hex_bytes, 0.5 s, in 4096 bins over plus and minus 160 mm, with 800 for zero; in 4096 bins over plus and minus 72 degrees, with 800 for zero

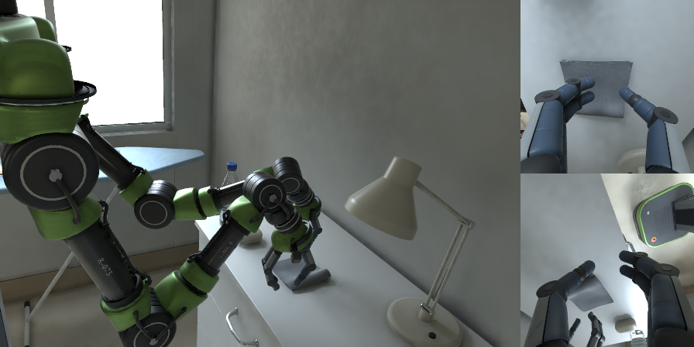R 104 577 759, 0 100 0, -99 0 -14, 34, tips 0 -26 146, 12 25 146, -12 25 146. L 161 619 977, 0 100 1, 89 0 46, 35, tips 0 26 146, 12 -25 147, -12 -25 147. Camera 1633, 3 39 92, 100 -8 0

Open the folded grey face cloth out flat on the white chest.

8017F97FD800800800B9B8008008008008008008008008007F58128E98057F4802B8B800800800800800800800800800
